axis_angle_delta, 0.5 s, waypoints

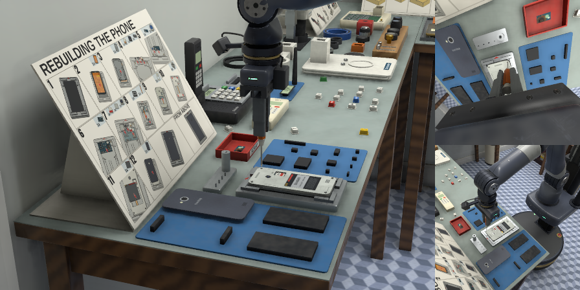R 560 0 102, 0 0 -100, 2 -100 0, 14. Base. Camera 254 1055 537, 32 -86 -39, -94 -34 -2

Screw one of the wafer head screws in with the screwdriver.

position: -0.1 0.1 0.0; rotation: 0.00 0.00 1.00 63.6; gripper: 0.0
base: 0.0 0.0 0.0
